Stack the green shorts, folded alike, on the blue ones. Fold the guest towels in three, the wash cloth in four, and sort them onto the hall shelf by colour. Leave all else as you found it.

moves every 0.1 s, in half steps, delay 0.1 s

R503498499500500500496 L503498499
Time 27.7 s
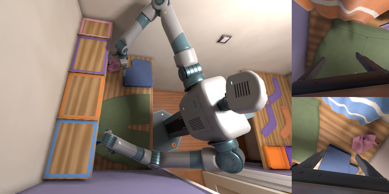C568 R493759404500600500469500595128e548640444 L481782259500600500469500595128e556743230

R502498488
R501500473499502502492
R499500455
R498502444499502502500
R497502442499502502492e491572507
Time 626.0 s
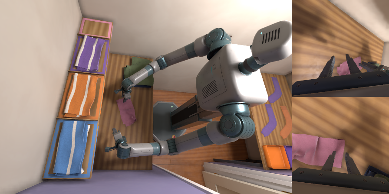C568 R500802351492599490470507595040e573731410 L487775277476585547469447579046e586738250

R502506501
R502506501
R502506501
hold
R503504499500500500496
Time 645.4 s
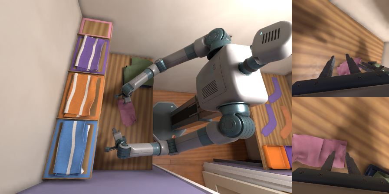C568 R501800347493600499470498595043e571731402 L487775277476585547469447579046e586738250

R505504491491500497500
R503508497
R504510499496500499500
R504508501
R504504501
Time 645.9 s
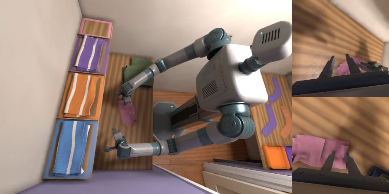C568 R502802345495600494470504595043e571731403 L487775277476585547469447579046e586738250

hold
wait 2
R502500501
R502504501
R502506501
R502508501
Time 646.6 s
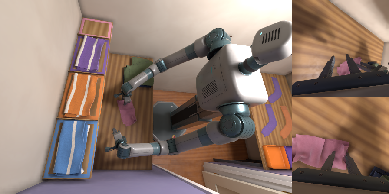C568 R502803345495600494470505595043e572731403 L487775277476585547469447579046e586738250

R502508501
hold
hold
hold
R502506501
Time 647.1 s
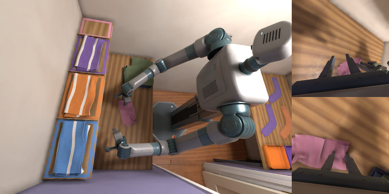C568 R502803345495600494470504595043e572731402 L487775277476585547469447579046e586738250

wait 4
R502504501
hold
hold
R504506501499500502500
R504506501501500503500
hold
R502508501502500501500
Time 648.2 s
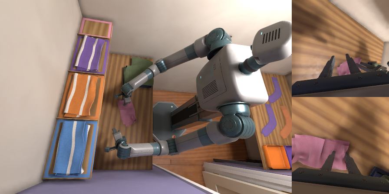C568 R502803345494600495470503595043e572731402 L487775277476585547469447579046e585738250

hold
hold
R504506501
hold
hold
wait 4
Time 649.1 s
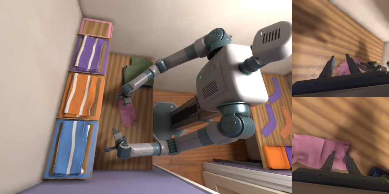C568 R502804345494600497470501595043e572731401 L487775277476585547469447579046e585738250

R502508501500500500500
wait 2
R504506501
hold
R504506501500500500495
R503508499
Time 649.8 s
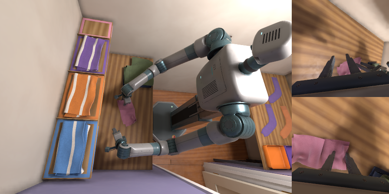C568 R502804345494600497470501595042e571731401 L487775277476585547469447579046e585738250

R503508497500500500496
R506506496
R505506498497500501497
R506508496
R505508498498500499496
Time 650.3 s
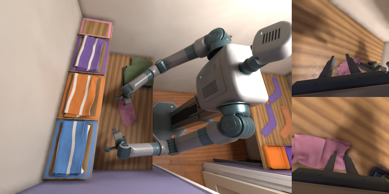C568 R502804344494600497469501595032e571731401 L487775277476585547469447579046e585738250

R506506496
R506506496498500499496
R506508496
R506508496498502499496
R506508496
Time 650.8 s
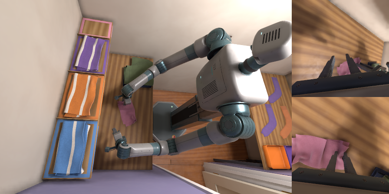C568 R502804343494600496469501595024e572732400 L487775277476585547469447579046e585738250

R506506496498500499496
R506506496
R506508496496500499496
R506508496
R506508496496500499496
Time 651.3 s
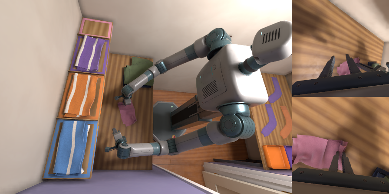C568 R502804342494600495469503595014e572732400 L487775277476585547469447579046e585738250

R506506496
R506506496496500499497
R506508496
R506508496496500499497
R506506496
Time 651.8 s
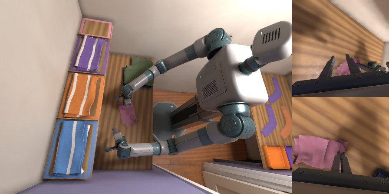C568 R503804341495600494469504595005e572732400 L487775277476585547469447579046e585738250

R506506496
R506508496496502501500
hold
R507508498
R507506498498500499500
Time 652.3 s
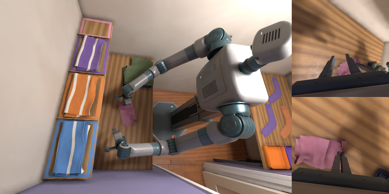C568 R503803341495600492470506595005e572732400 L487775277476585547469447579046e585738250

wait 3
R504502501500500500500
R504494501
R504482499503500499500
R503470499504500499500
R501464496504500501500
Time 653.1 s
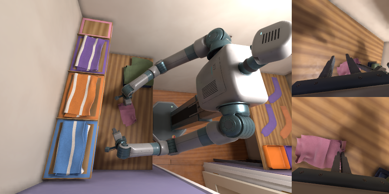C568 R503802340495600493469505595005e572732400 L486775277476585547469447579046e586738250

R501464496503502503500
R504464495504502506500
R504464495504504506500
R505466493504504506500
R505466493502504505500
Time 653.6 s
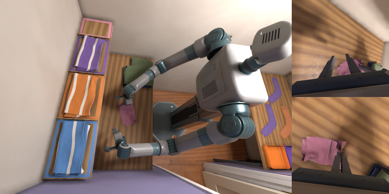C568 R503794339492600496471501596005e572732400 L487775277476585547469447579046e586738250

R505470493502502505500
R506478496
R505486498501502503500
hold
hold
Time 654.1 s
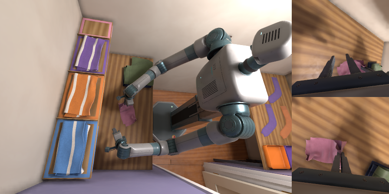C568 R504789338489599498473499596005e572732399 L487775277476585547469447579046e586738250

hold
R499486496501502504500
R498472489499506510500
R499452478500510519500
R499438472500512525500
R497430471498512529500
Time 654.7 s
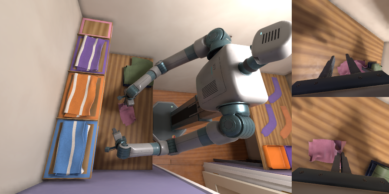C568 R504786336485599498475498597005e573732398 L486775277476585547469447579046e586738250

R494428475498514529500
R494434481495518526500
R493438485495520521500
R493444489491522518500
R493444491491524518500
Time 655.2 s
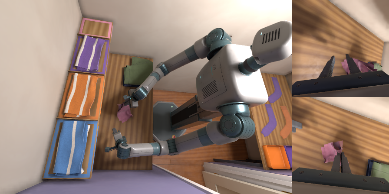C568 R502770330463593499489496599005e575734396 L487775277476585547469447579046e586738250

R493446491489526519500e505502485
R492448493489526519500
R493452495490524518500
R492454497490524518500
R494456500490524518500
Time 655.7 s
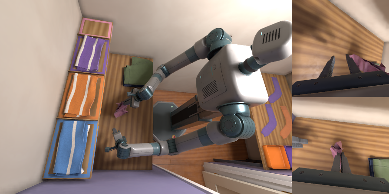C568 R500758328450587500508504600005e577735392 L487775277476585547469447579046e586738250

R493458502488526517500
R494462504486526514500
R494462506483526511500
R493466513483524511500
R493466519483524511500
